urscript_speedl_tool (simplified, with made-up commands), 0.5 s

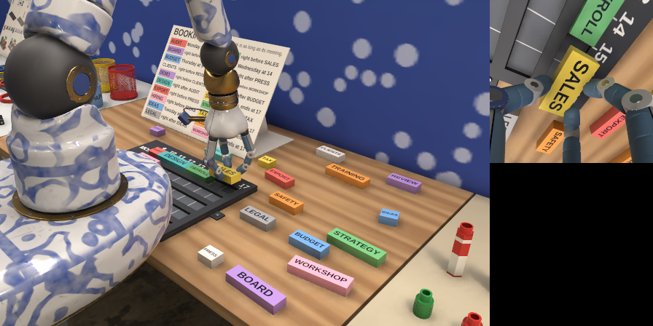R -28 453 899, 7 99 7, 68 -10 72, 33, tips 0 -30 147, 18 12 148, -18 11 146. Base. Camera 514, 0 44 90, 100 -1 0

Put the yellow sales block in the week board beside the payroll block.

speedl(in_tool([-0.001, -0.007, 0.028, 0.00, 0.00, 0.01]), a=5)
rq_move(223)
set_thumb([0.000, 0.000, 0.000])
set_index([0.000, 0.000, 0.000])
set_middle([0.000, 0.000, 0.000])
set_base([0.000, 0.000, 0.000])
